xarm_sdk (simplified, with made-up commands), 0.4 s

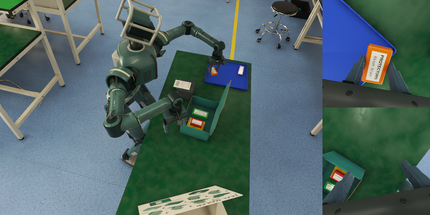R 405 -277 211, 9 0 -100, -64 -77 -6, 100. L 437 396 100, 0 0 -100, -79 -61 0, 44. Base. Camera 623 -989 1215, -26 60 -76, 91 42 3
right.set_servo_cartesian([405.1, -277.0, 210.6, -176.8, -3.8, -40.1])
right.set_gripper_position(770)
left.set_servo_cartesian([436.9, 396.4, 99.9, -179.7, -0.1, -52.1])
left.set_gripper_position(342)
base.move(0.0, 0.0, 0.0)

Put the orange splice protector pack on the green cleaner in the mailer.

right.set_servo_cartesian([405.4, -277.0, 210.7, -176.7, -3.7, -40.1])
left.set_servo_cartesian([446.5, 274.0, 114.1, -180.1, -0.1, -33.0])
left.set_gripper_position(308)
base.move(0.0, -0.1, 0.0)
